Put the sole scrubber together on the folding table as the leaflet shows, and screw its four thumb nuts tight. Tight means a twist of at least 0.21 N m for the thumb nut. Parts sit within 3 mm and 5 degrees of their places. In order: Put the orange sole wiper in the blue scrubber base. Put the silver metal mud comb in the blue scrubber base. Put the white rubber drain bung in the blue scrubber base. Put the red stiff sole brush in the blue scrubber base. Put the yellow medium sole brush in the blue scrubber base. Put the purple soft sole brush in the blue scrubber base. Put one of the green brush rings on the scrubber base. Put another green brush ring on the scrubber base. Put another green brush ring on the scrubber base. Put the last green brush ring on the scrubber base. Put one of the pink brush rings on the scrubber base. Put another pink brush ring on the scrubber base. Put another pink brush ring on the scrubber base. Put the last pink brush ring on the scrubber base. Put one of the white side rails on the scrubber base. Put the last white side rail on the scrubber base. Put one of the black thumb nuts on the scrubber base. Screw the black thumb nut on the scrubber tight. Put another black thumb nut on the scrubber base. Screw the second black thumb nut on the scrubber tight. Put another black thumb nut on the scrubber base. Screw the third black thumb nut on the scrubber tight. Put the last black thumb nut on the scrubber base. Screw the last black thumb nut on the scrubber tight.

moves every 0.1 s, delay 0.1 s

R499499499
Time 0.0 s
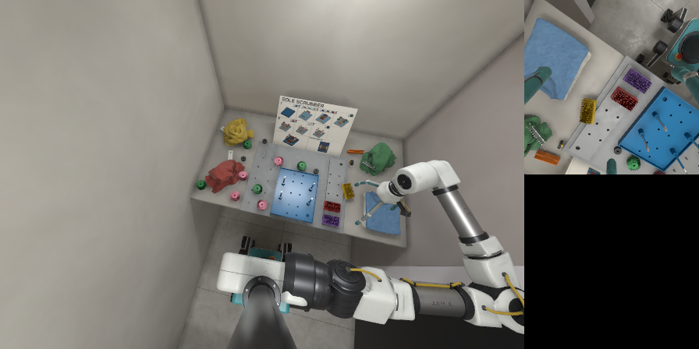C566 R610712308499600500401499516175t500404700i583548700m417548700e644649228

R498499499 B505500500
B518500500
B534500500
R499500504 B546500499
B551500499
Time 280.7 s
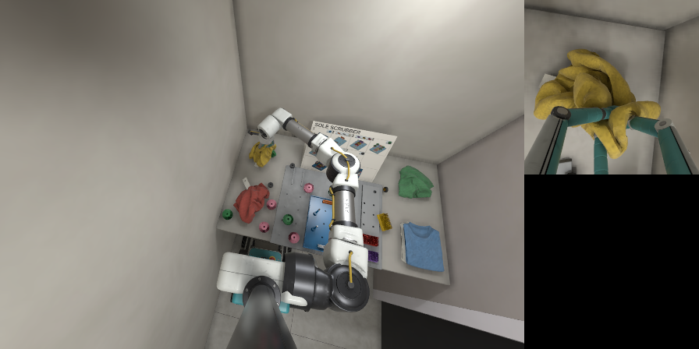C566 R502756412495595531564479574022t500510695i478510689m497482693e571668329

R499514508
R499514507
R500513506m531502488
R500511505
R499509504
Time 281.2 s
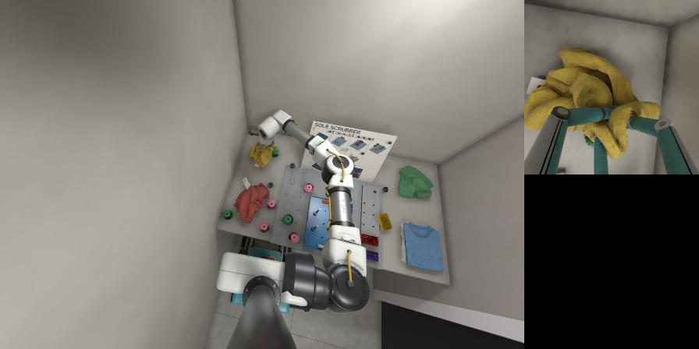C566 R502762415495595531564479574023t500510695i478510689m497482693e568671329

R499507504i495475493
R499505502
R500503501
R499501500
hold
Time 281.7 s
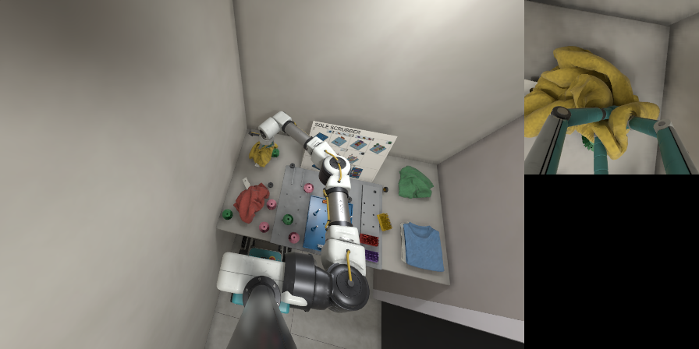C566 R502765417495595531564479574023t500510695i477510689m497482693e565673329

Ri496475492
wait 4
R500499499
hold
hold
hold
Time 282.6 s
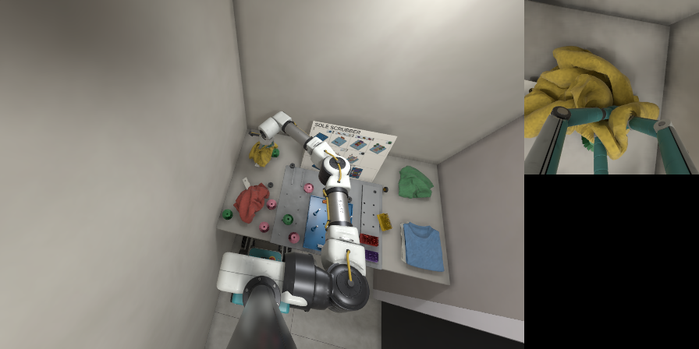C566 R502765417495595531564479574023t500510695i477509689m497481693e565673329

R499498499
Ri494478493m529500488
Rt500509495i501480497m522504492
Rt500483503i525494506m498518502
R499499499t500456505i551509510m472533506
Ri558514510m465537506
Rt500450503i558514507m467540504
Rt500478500i526507500m483521500
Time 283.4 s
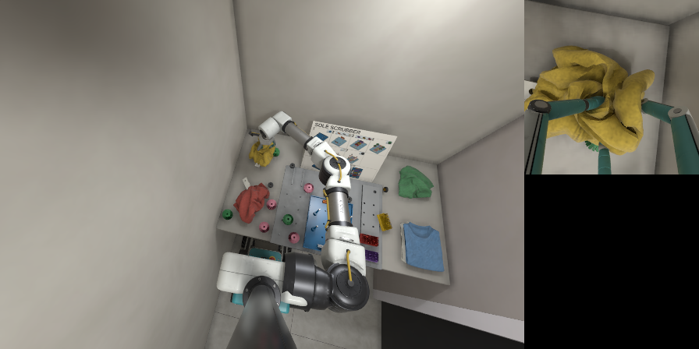C566 R502765417495595531564479574051t500470699i527519699m469512699e566673329

Rt500491500i506501500m497507500
Rt500504500i495498500m505499500
Rt500515498i481491498m517488498
Rt500524496i471484494m528483494
Rt500527494i468482491m532481491
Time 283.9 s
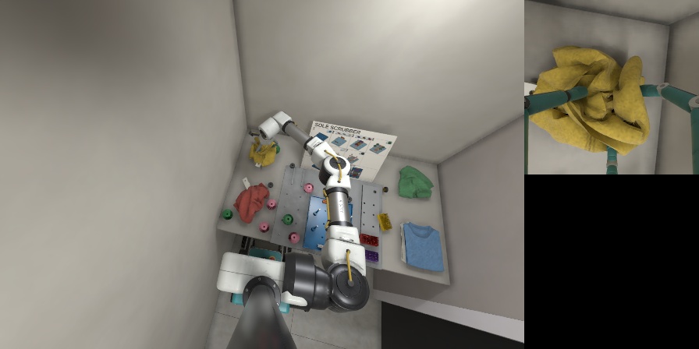C566 R502765417495595531564479574069t500459699i536520699m465521699e566673329

Rt500517497i482490496m519489496
Rt500508501i495497501m506497501
Rt500501503i500502503m500501503
Ri501502503m499501503
Rt500500502
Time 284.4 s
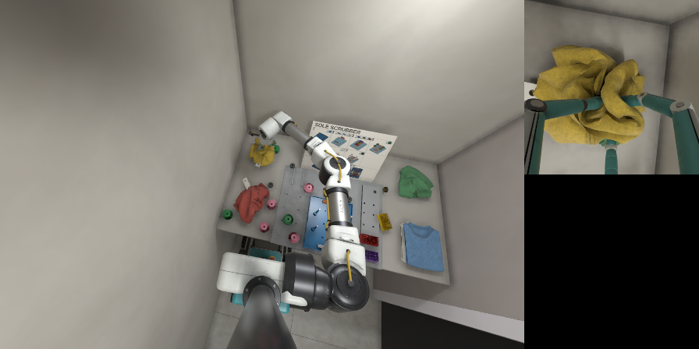C566 R502765417495595531564479574017t500484696i513506696m488507696e566673329

Rt500500501i501501501m499501501
Rt500500501i501501501m499501501
hold
Ri501501501
Rt500500501
Rm500500501
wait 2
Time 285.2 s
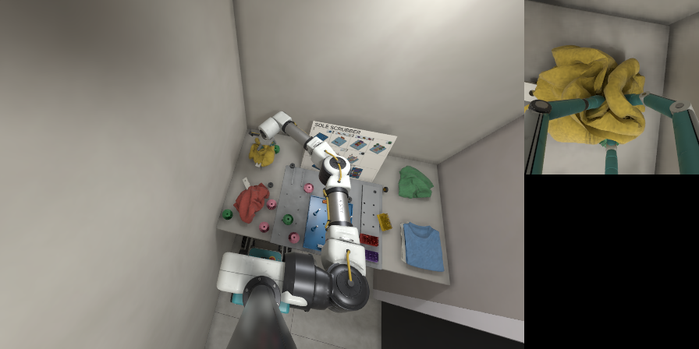C566 R502765417495595532564479574023t500483699i516509699m484509700e566673329

Rt500501500
hold
hold
hold
Rm501500500
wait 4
R500491496
R501482494
R502469490
R501461487499500500500
R499455479498503502500
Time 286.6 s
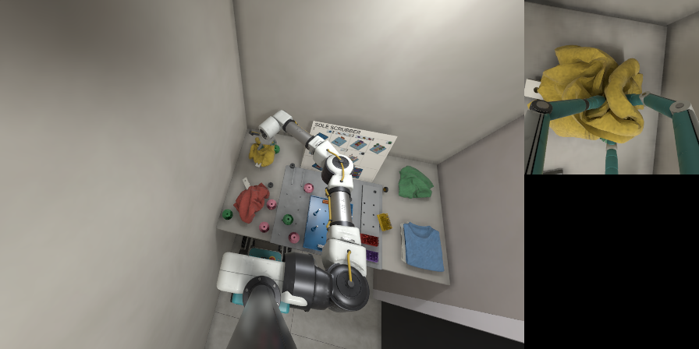C566 R503759415495595532564479574023t500484699i516510699m484509700e570669329

R496454471496506504500
R493458462494510508500
R489465457493512510500
R486474452491514512500
R482481451491514512500
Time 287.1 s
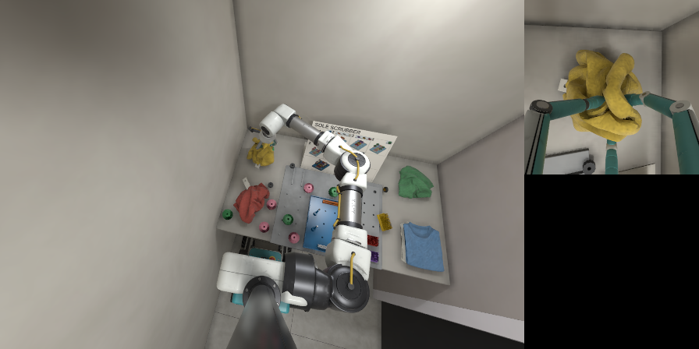C566 R501744404490596528572487569023t500484699i516510699m484509700e578663328

R479494451490513511500
R476507452490511510500
R475518454489510509500
R474524456490508508500
R475524459490507507500
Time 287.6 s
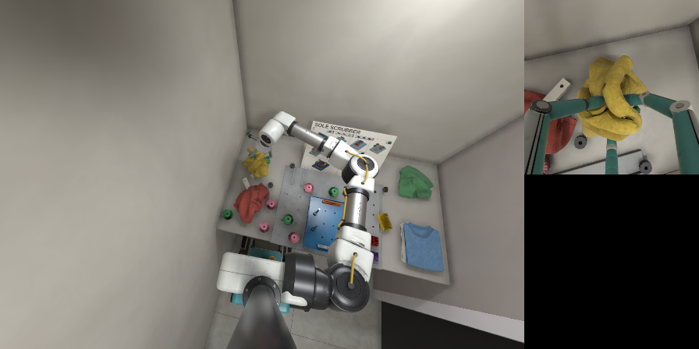C566 R491743383479596517584509554023t500484699i516510699m484509700e585668325

R477522462491505506500
R480518468493505506500
R484515473494504505500
R487512479495503504500
R490509484e500507499
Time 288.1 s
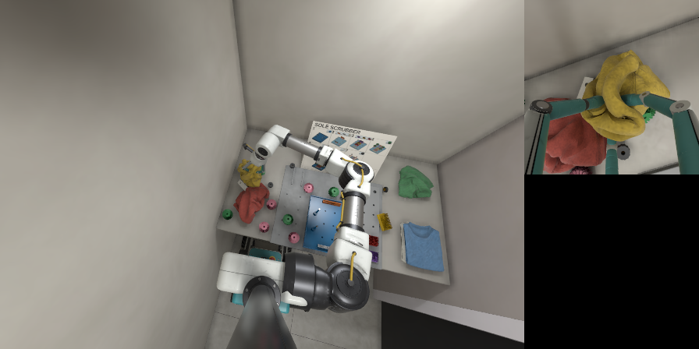C566 R483752369472596509586521546023t500484699i516510699m484509700e584675323

R493506490498501502500
hold
hold
hold
hold
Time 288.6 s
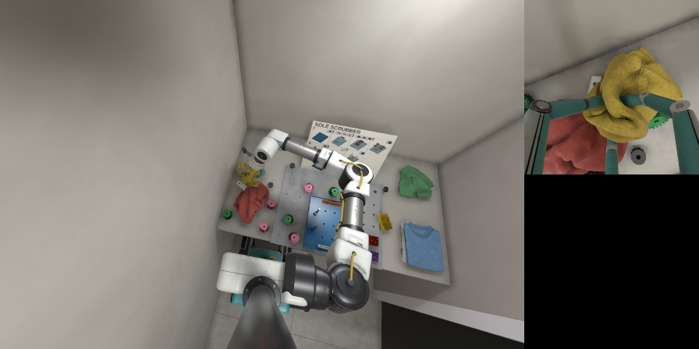C566 R481753366470595507586525544023t500484699i516510699m484509700e584676323

hold
R499499499
hold
hold
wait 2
R500495500501499498500
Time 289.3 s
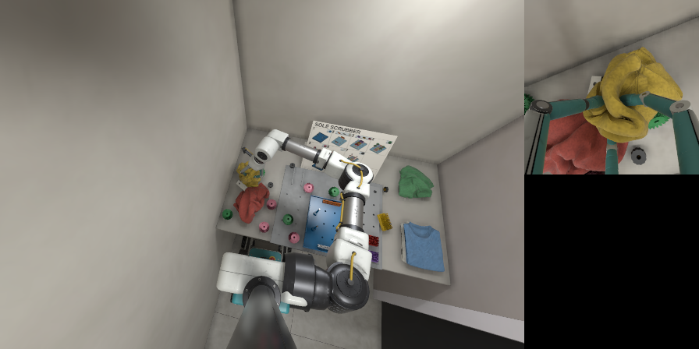C566 R481753366470595507586525544023t500484699i516510699m484509700e585676323

R500490502502498498500
R501483504504497497500
R502479506505495496500
R503474507506494495500
R503471508506493494500m501499499
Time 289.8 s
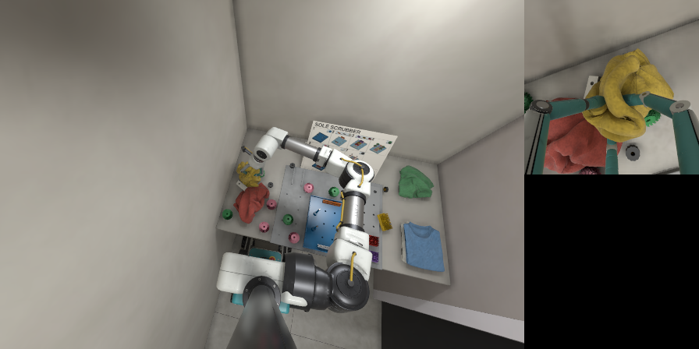C566 R482749367473596509585520548023t500484699i516510699m484509700e584671325

R503469508506493494500i499499500
R502468509506493494500
R503468510506492494500
R504469512507492494500
R506473515506490493500
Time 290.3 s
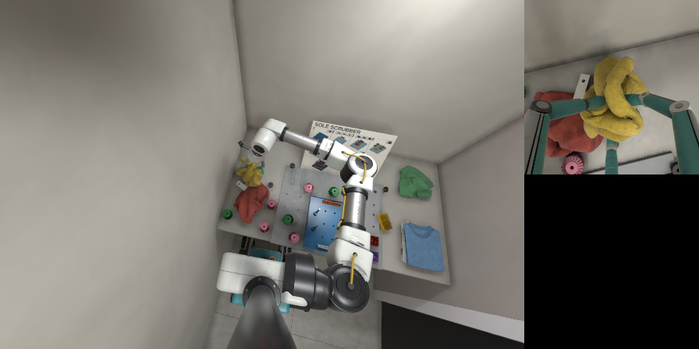C566 R484737372479597515581508558022t500484699i516509699m484509699e582661327

R509478518506489493500
R511485521505487493500
R513490523505486493500
R513494525505486492500
R513496526504486492500
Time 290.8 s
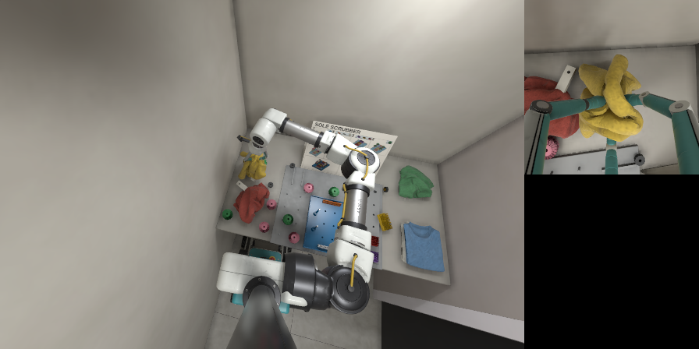C566 R489730380485597520570496571022t500484699i516509699m484509699e581656328

R512496527504486492500
R513497527504486492500
R513498526504487492500
R513501525504487493500
R510506522503490495500
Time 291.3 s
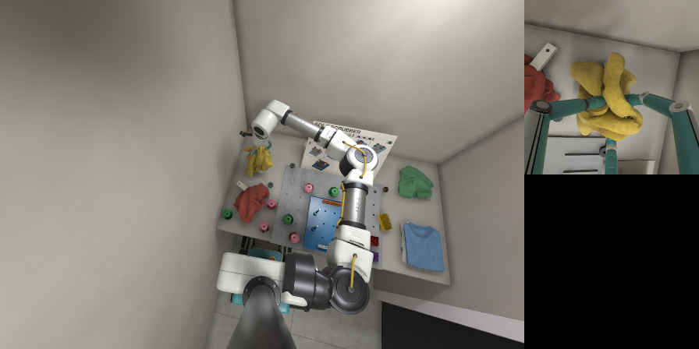C566 R495729391492597522554486583022t500484699i516509699m484509699e578653329

R508511518503493496500
R506514512
R503514507
R501512504
R500509502
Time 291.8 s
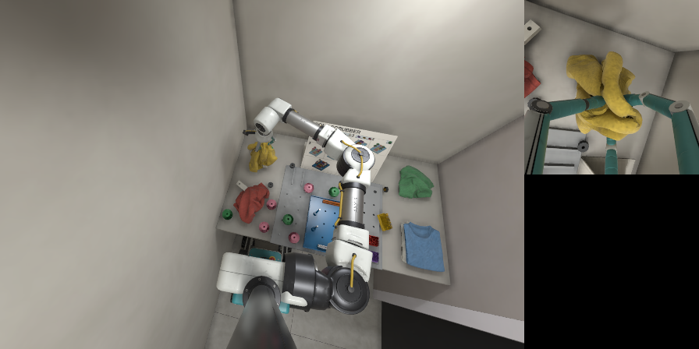C566 R498734397494597524547481586022t500484699i516509699m484509699e577656329

R500505500
hold
R499500499
R499499499
hold
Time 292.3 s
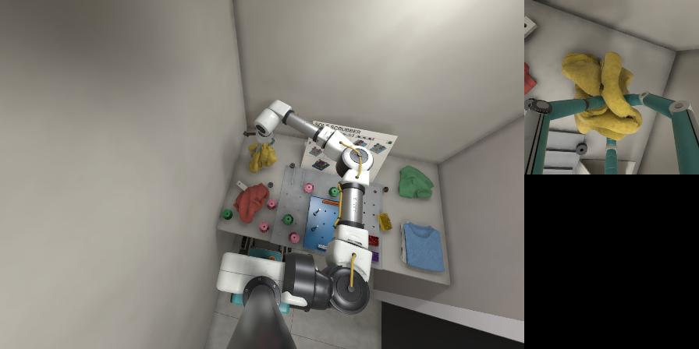C566 R498736398494597525547481586022t500484699i516509699m484509699e577656329

hold
hold
R499500500500502501500
R498502502500505502500
R498506503500508502500
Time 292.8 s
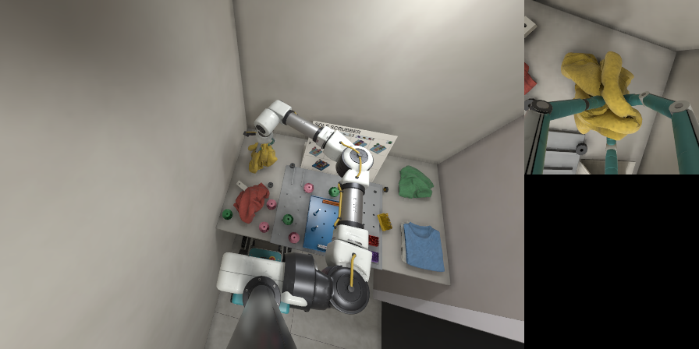C566 R498737398494597525548481586022t500484699i516509699m484509699e577657329

R498508505500511503500
R497510506500513504500
R497511507500515504500
R498512507500516504500
R498512507500517504500
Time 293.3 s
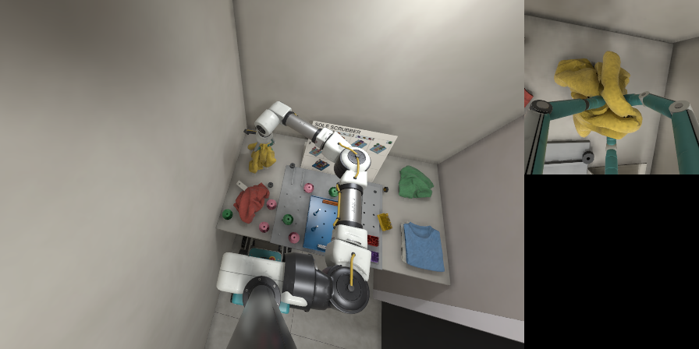C566 R498740400493597525560484578022t500484699i516509699m484509699e575659329

R497512507500517505500
R497512507500517505500
R497512507500517505500
R497512508500517504500
R497512508501516504500
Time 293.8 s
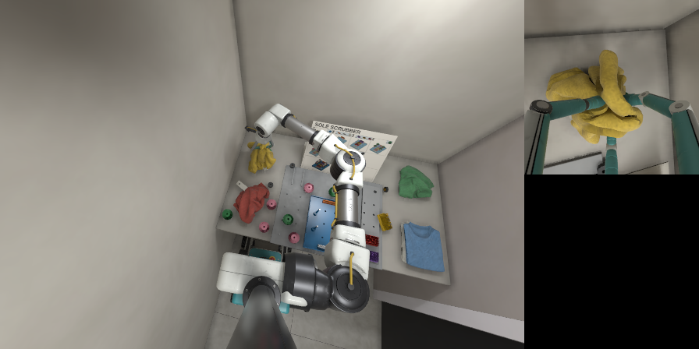C566 R498746404493596526580490560022t500484699i516509699m484509699e573664329

R497512508501514504500
R498513507501513504500
R498514507500511504500
R498515508500511503500
R498515508500510503500
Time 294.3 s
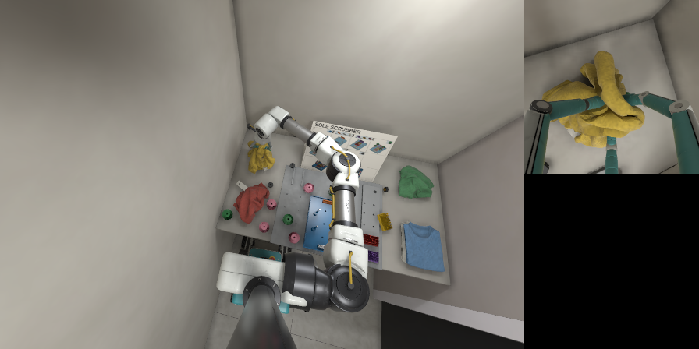C566 R497751408493596528590494543022t500484699i516509699m485509699e570667329

R498515508501510503500
R498514508501509503500
R498514508501509503500
R498514507500509503500
R498513506500509503500
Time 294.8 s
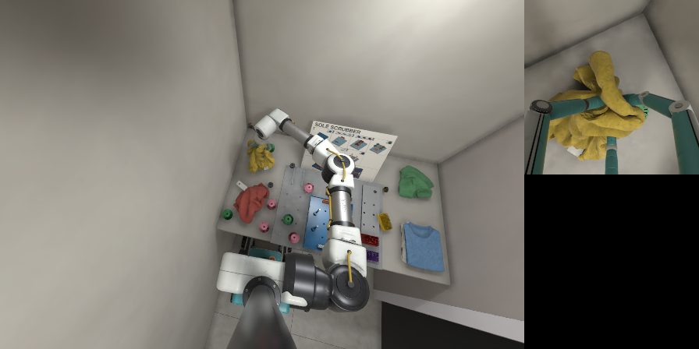C566 R497757412492595529595498532022t500484699i516509699m485509699e567670329

R498511506500508502500
R499509505501507502500
R498507504501506501500
R499506503501505501500
R498504502500503501500
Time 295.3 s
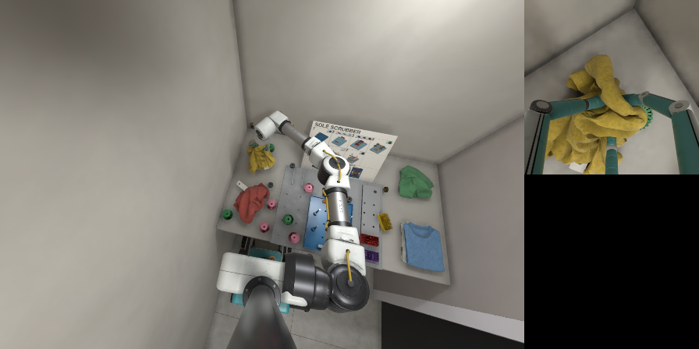C566 R497762414493595530598501522022t500484699i516509699m485509699e565673329

hold
hold
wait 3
Rt500499500i501501500m499500500
Rt500487501i510506501m490506501
Rt500472501i522513501m477513501
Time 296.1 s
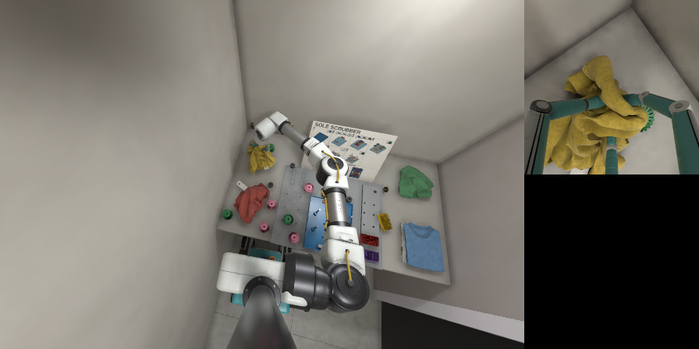C566 R497763415492595530598502519022t500484699i516509699m485509699e563674329

Rt500468500i526515500m473516500
hold
hold
Ri503502500
hold
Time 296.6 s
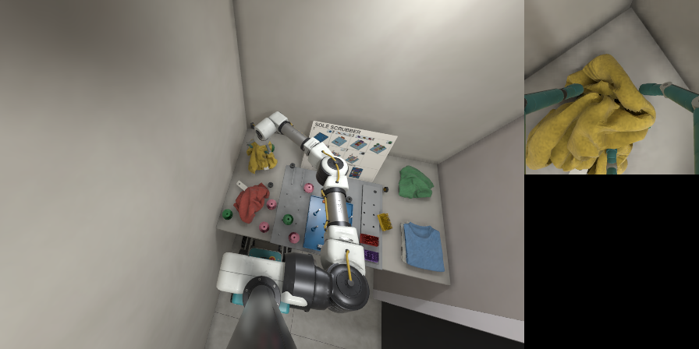C566 R497763415492595530598502519088t500449700i544525699m457525699e563674329

hold
hold
hold
hold
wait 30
R499491497
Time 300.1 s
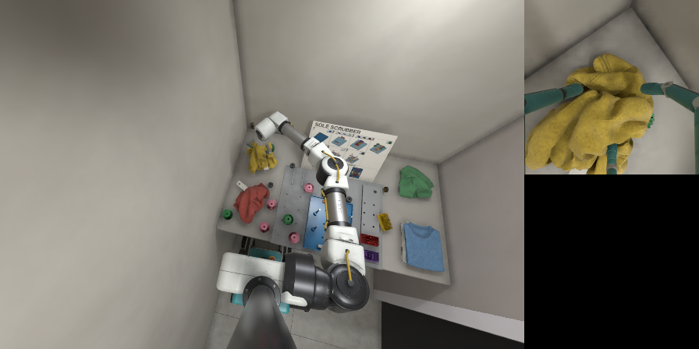C566 R497763415492595530598502519089t500449700i544526700m456526699e563674329

R500482494
R502469490
R502461485
R502456478500496501500
R499457468499492501500
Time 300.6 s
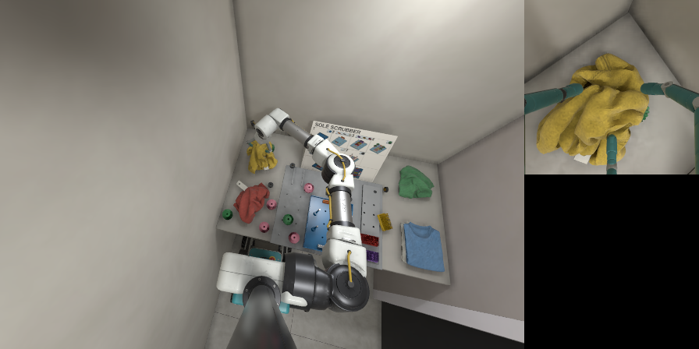C566 R497752411492595531598502520089t500449700i544526700m456526699e570668329

R496463458498487502500
R493471449497483503500
R490481444497481504500
R488491443496481504500
R483504444496483504500
